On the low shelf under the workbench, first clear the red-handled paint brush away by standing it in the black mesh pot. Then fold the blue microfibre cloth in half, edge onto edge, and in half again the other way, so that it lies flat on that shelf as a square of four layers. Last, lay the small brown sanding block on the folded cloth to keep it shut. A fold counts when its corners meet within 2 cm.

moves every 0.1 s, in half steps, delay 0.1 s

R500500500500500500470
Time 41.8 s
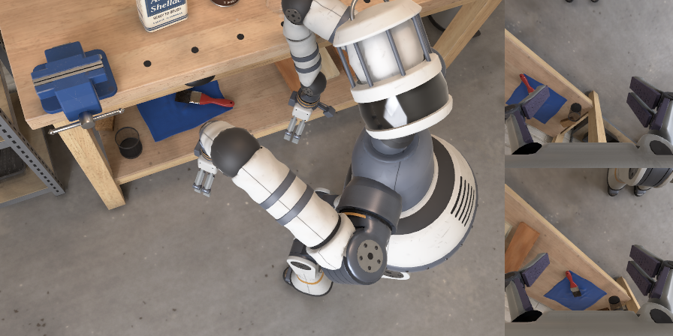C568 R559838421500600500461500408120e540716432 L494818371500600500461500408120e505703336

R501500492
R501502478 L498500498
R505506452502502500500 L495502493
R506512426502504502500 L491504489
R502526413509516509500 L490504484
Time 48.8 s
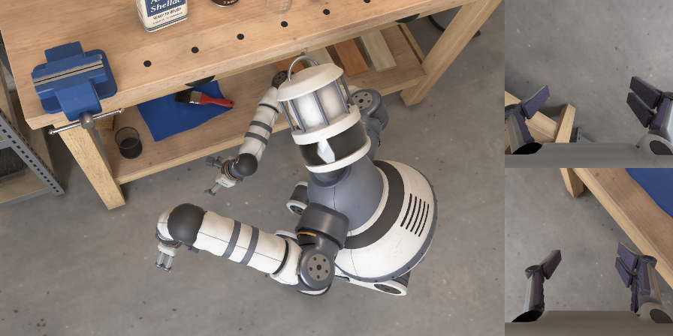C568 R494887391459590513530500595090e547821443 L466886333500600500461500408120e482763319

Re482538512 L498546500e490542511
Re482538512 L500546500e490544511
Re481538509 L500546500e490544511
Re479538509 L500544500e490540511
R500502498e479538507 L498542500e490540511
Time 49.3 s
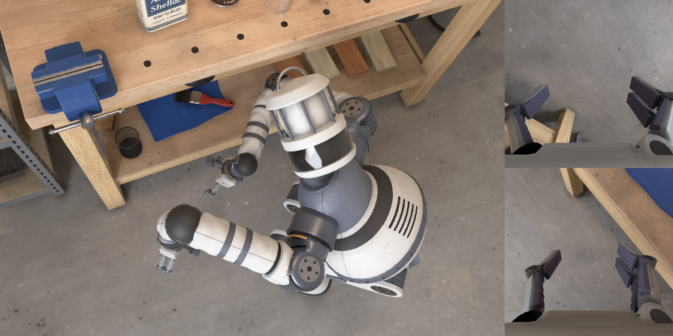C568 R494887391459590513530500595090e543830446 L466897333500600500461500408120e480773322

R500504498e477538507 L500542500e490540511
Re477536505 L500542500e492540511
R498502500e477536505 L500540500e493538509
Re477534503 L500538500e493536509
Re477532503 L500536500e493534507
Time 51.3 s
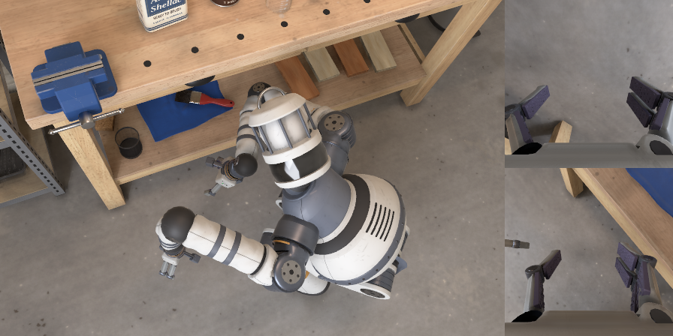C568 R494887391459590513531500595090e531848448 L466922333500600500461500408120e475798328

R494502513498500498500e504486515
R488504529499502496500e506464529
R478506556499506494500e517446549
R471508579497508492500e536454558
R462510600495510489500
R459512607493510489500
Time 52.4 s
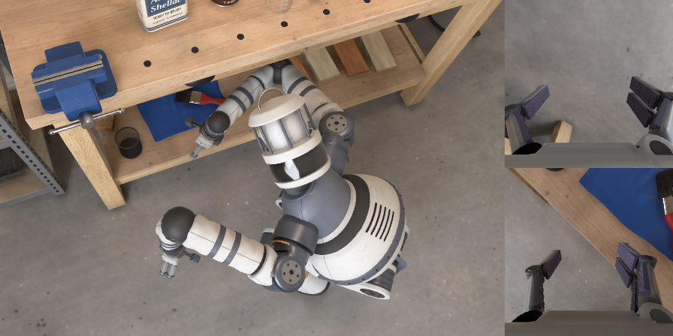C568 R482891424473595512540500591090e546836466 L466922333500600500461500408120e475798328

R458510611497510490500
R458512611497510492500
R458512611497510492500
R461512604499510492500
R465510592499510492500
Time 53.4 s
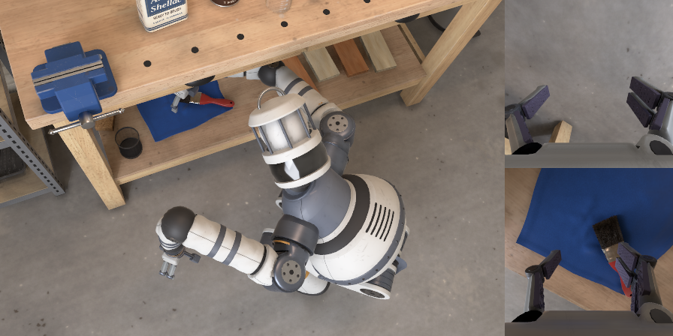C568 R465896470490599507553499585090e538833462 L466922333500600500461500408120e475798328

hold
hold
R517504506500492500472
R536508517500482500500
R564512531500468500500
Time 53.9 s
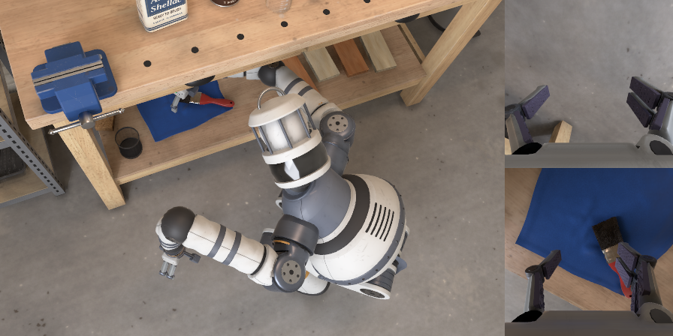C568 R465896470489599508553499585090e539833462 L466922333500600500461500408120e475798328

R583516540500458500500
R595520543500456498500e592506547
R589524541500458498500e586506536
R565536529498468498500e558510520
R538548517498480498500e531514506 L500500500
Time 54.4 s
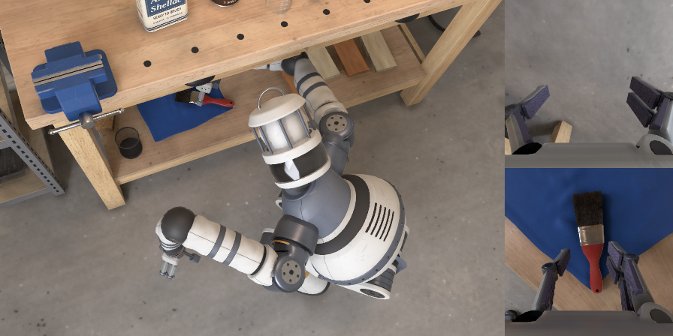C568 R483900478487599506526497597062e559834473 L466922333500600500461500408120e475798328

R515548506e508520497
R508534503
R502518500
hold
hold
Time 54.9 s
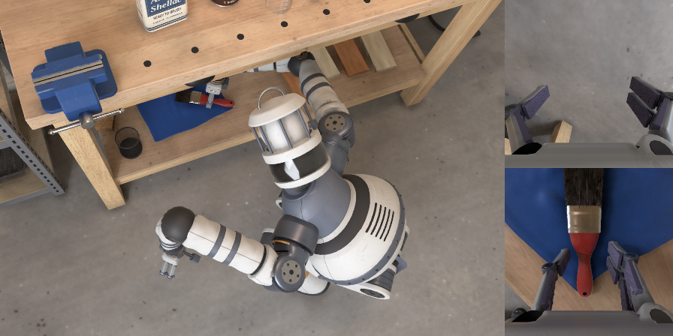C568 R490909481487599504514498599062e563837473 L466922333500600500461500408120e475798328

hold
R500502500
R500508500
R500512500
R500514500
R500512500
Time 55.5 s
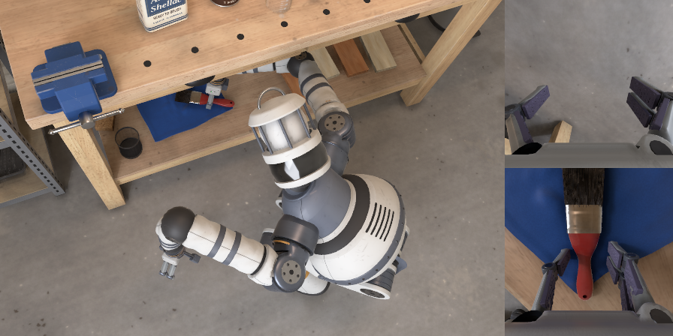C568 R490911481487599504514498599062e563838473 L466922333500600500461500408120e475798328

R500512500
R500500500
hold
hold
hold
hold
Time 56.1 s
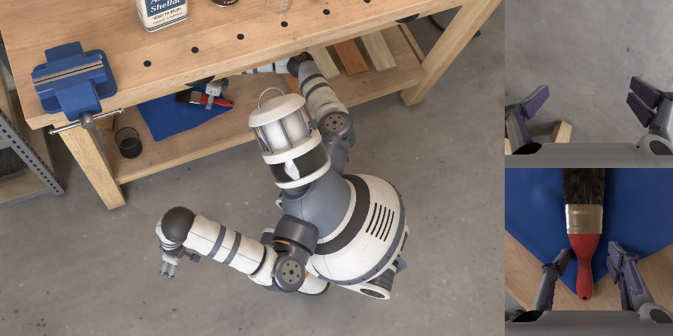C568 R490912481487599504514498599062e562838473 L466922333500600500461500408120e475798328

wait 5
R500502500
R508502501
R520504501
R534504501
R544502502
R554504503
R560504502
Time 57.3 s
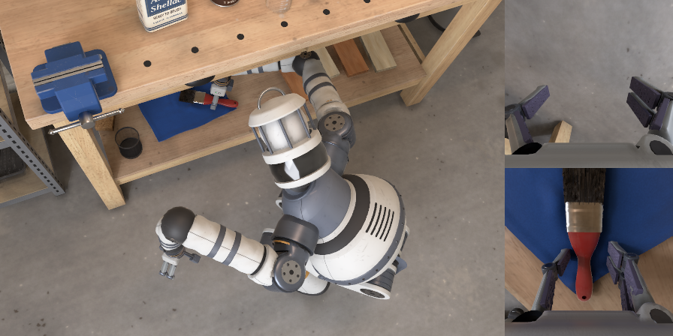C568 R495912482487599505514497599062e568837475 L466922333500600500461500408120e475798328

R564504501
R566504501
R568504501
R568504501
R564504501
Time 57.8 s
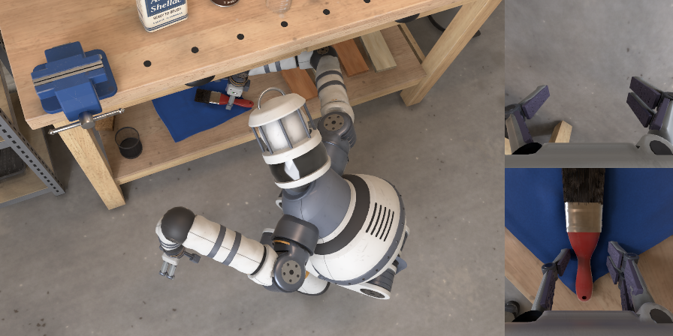C568 R509912482486599505514497599062e582834477 L466922333500600500461500408120e475798328

R558504502
R552504501
R546504500
R534504501
hold
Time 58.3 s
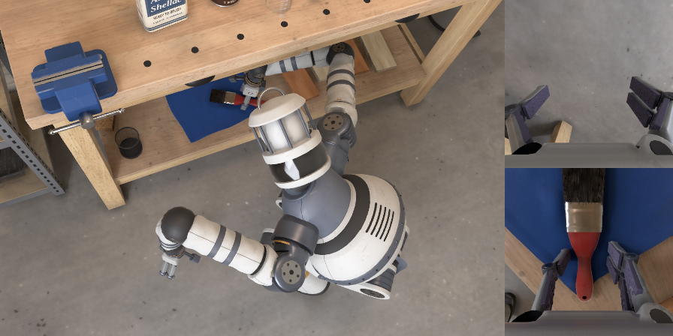C568 R524912482487599505514497599062e594829477 L466922333500600500461500408120e475798328

hold
hold
hold
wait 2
Re498490502
Re494484503
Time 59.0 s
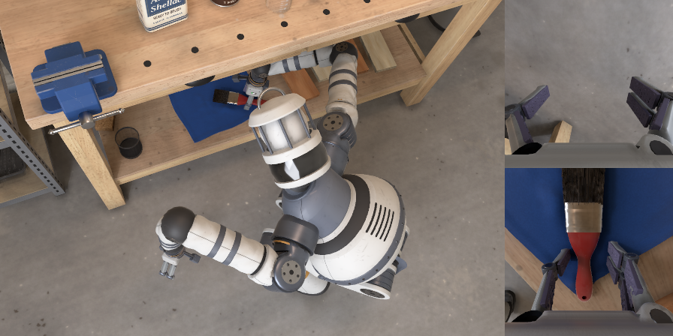C568 R526912482487599504514498599062e595829477 L466922333500600500461500408120e475798328

hold
Re494484503
hold
hold
hold
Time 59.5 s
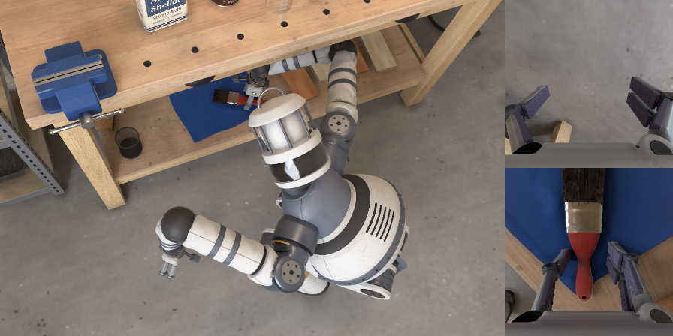C568 R526912482487599504514497599062e594825477 L466922333500600500461500408120e475798328

R506494499501500504484
R513484496505500511500
R525480491511498524500
R534482489517496535500
R542486486521496541500
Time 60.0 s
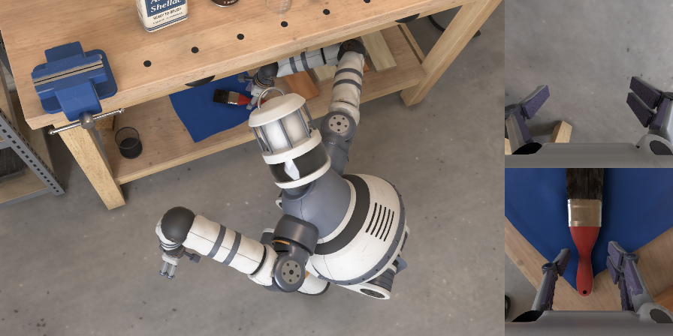C568 R529909481477597510513493599061e601824476 L466922333500600500461500408120e475798328

R543486484518496543500e606492452
R536488485515496536500
R526492487510496528500
R515496492506498515500
hold
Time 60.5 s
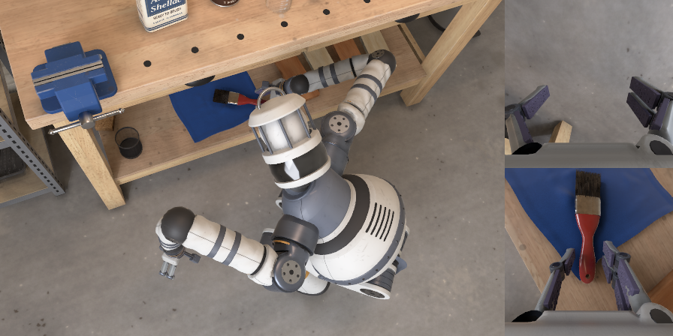C568 R537906478450584521514484598046e623822467 L466922333500600500461500408120e475798328

hold
hold
R500508500
R500514500
R500518500
R502516498
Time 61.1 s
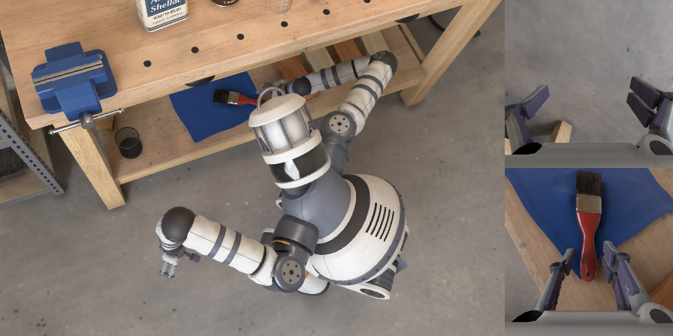C568 R538907478449583522514483598046e624823466 L466922333500600500461500408120e475798328

R502510498
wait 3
R498500500500500500460
R500500500500500500460
R500500502500500500460
hold
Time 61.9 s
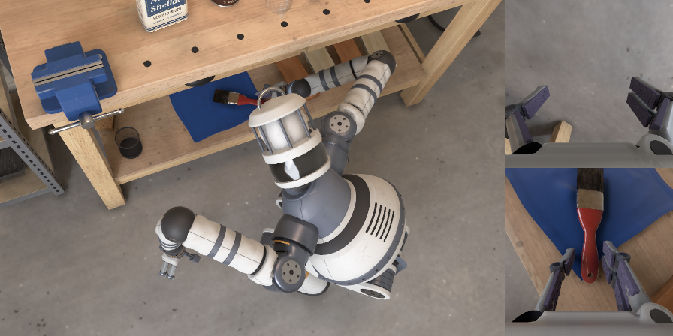C568 R538909478449583522514483598046e623823466 L466922333500600500461500408120e475798328

R500500500500500500460
R500500500500500500490
R500500500500500500490
R500500500500500500490
hold
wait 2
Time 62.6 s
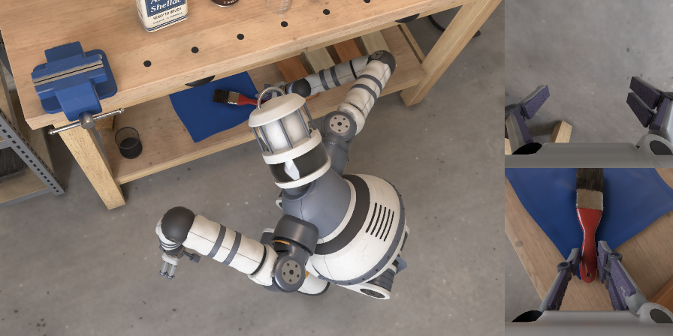C568 R538909478449583521514483598029e623823466 L466922333500600500461500408120e475798328

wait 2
R500492500
R500480500
R500464500
R500454500
R500458500
R498470500
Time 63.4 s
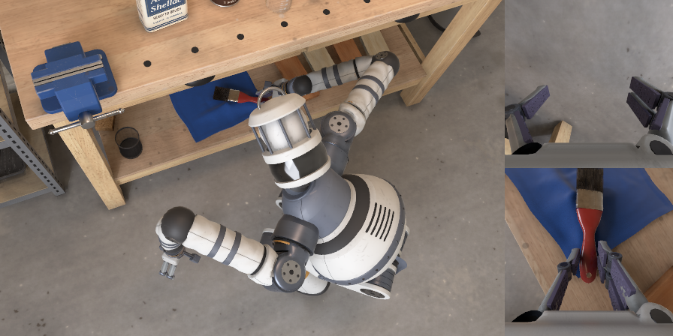C568 R538903478449583521514483598029e626822465 L466922333500600500461500408120e475798328

R498486500
R500494500
hold
hold
hold
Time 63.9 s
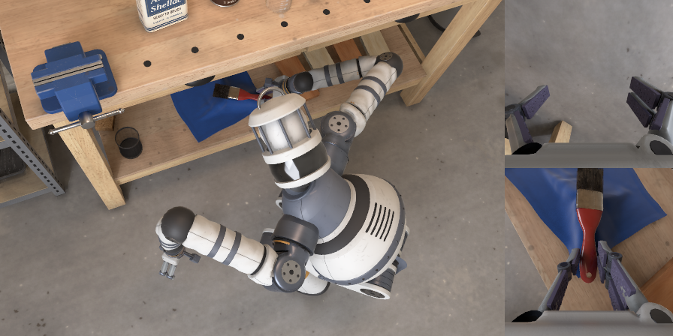C568 R538899478449583521514483598029e628821463 L466922333500600500461500408120e475798328

hold
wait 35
R504514501
R506528499
R510540497
R512540498
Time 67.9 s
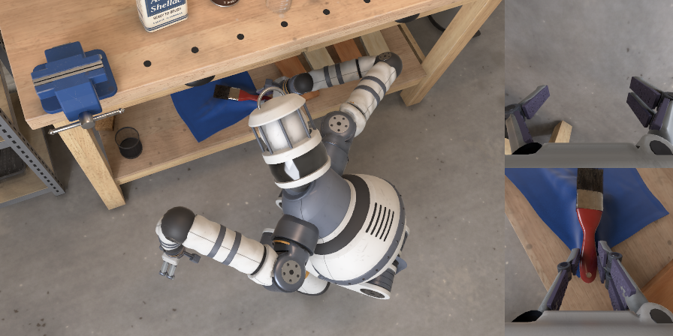C568 R539902478449583521514483598029e627821464 L466922333500600500461500408120e475798328

R512534500
R508524499
R506512499
hold
hold
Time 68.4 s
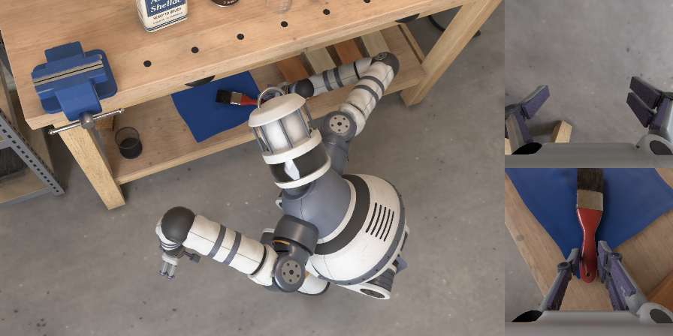C568 R541909477448583521514483598029e626823465 L466922333500600500461500408120e475798328

hold
hold
R500500500500500500521
hold
hold
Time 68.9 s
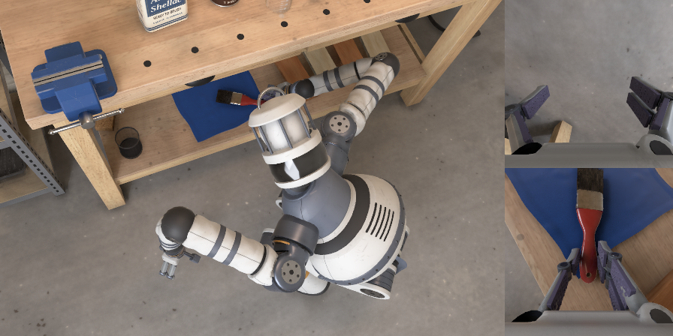C568 R541909477448583522514483598029e626823464 L466922333500600500461500408120e475798328

hold
hold
hold
hold
hold
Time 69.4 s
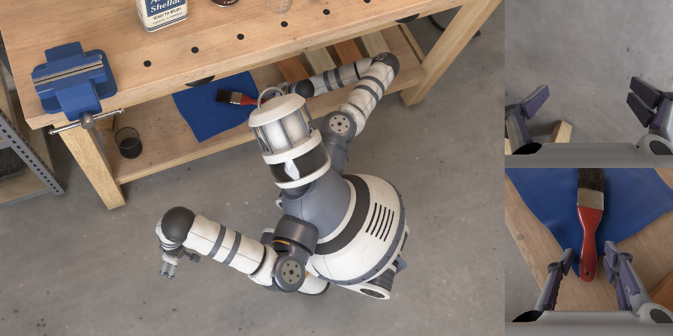C568 R541909477448583522514483598051e626823464 L466922333500600500461500408120e475798328

hold
R498480502497500492520
R489462505492502483500
R461464507486504470500
R430476511481504461500
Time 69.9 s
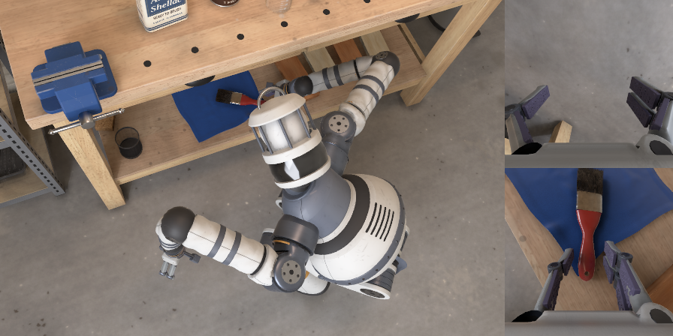C568 R540906478453586520514485598053e625821465 L466922333500600500461500408120e475798328

R406490511480504455500
R399494512478504453500
R410496510481504459500
R428496508486502470500
R459498504494500483500
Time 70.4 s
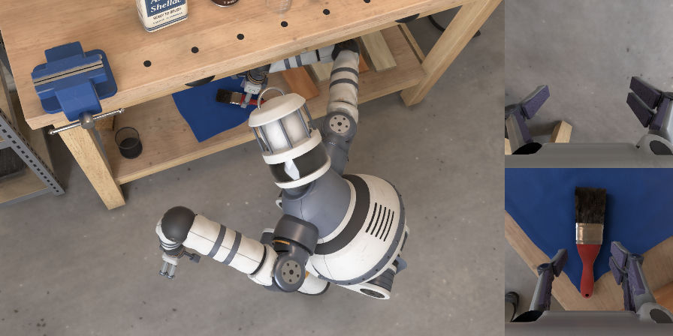C568 R521903481486599505514497599071e592824478 L466922333500600500461500408120e475798328

R484498502499500494500
R498498500
hold
hold
R500508500
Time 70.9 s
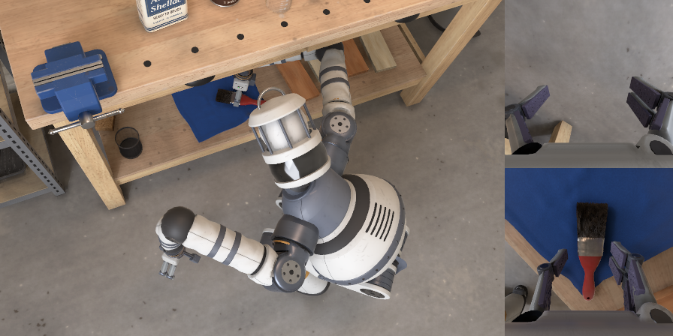C568 R515902481494600502514499599071e583824478 L466922333500600500461500408120e475798328

R500516500500502500500
R500526500
R498530502500502500500
R498528502500502500500
R500520500
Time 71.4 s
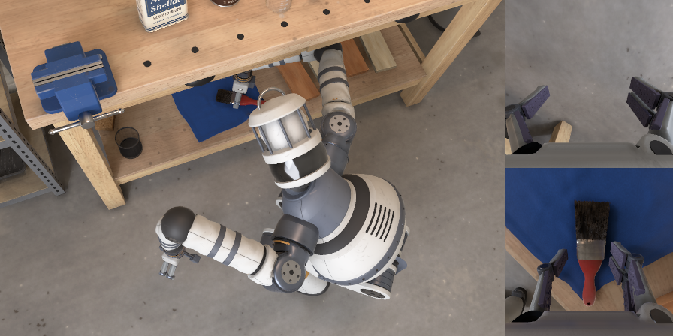C568 R515906481494600502515499599071e582825478 L466922333500600500461500408120e475798328

R500510500
hold
hold
hold
R500500500500500500476
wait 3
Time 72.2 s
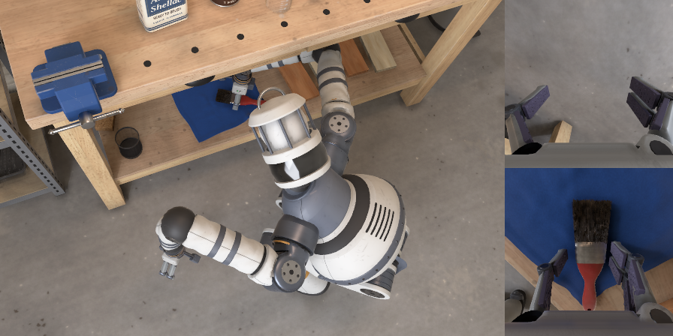C568 R515910482494600502516499599071e581826478 L466922333500600500461500408120e475798328

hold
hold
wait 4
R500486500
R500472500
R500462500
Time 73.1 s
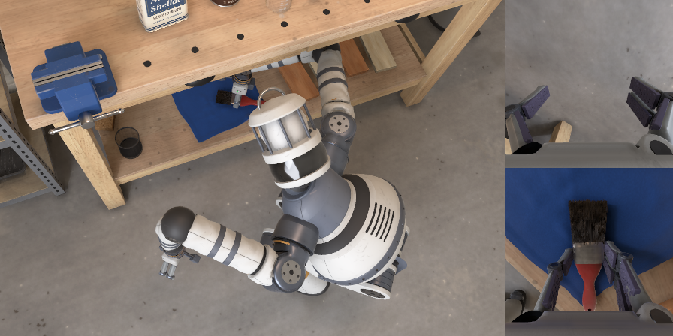C568 R515909482494600502516499599051e581826478 L466922333500600500461500408120e475798328

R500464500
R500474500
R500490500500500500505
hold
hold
